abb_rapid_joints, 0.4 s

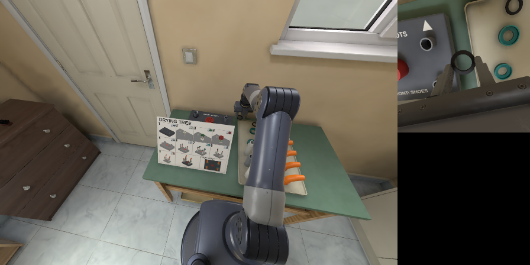R joints 0 57 53 1 60 -5, 692 4 157, 17 1 -99, 8 -100 1, 40. Torso joints 508. Base. Head 10 51. Camera 17 166 769, 63 11 -77, 17 -99 0
MoveAbsJ [-0.1,57.3,53.5,0.5,59.6,-4.9], vmax, fine, tool0;
g_MoveTo 40.3;
Set_torso [508.5];
Set_base [0.0,0.0,0.0];
Set_head [9.7,50.6];

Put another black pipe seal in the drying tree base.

MoveAbsJ [-2.4,66.2,41.8,-0.2,62.0,2.0], vmax, fine, tool0;
g_MoveTo 35.9;
Set_base [0.0,0.1,0.0];
